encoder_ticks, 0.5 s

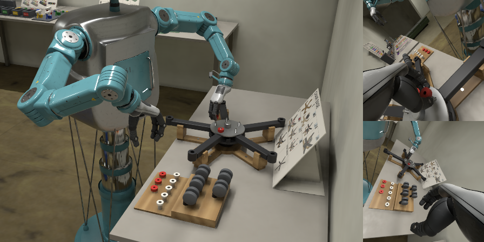R joints 61 57 -31 85 99 -96 -51, 473 -344 370, 0 0 -100, 26 97 0, 46, tips 15 16 125, 23 77 125, 6 77 126. L joints 40 80 -69 112 108 -42 -68, 320 304 139, -1 -2 -100, -21 98 -2, 20, tips 14 -28 124, 24 -62 125, 7 -63 125. Torso joints 388. Base. Camera 1126 -1109 941, -51 73 -46, 81 58 2
2743,2691,1694,3017,3180,954,1463,46,15,16,125,23,77,125,6,77,126,2501,2955,1263,3320,3275,1576,1279,20,14,-28,124,24,-62,125,7,-63,125,388,0,0,2048

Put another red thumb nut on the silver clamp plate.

2743,2691,1694,3017,3180,954,1463,46,15,16,125,23,77,125,6,77,126,2497,2949,1264,3304,3285,1568,1253,5,15,-35,122,23,-59,124,6,-59,123,388,0,0,2048
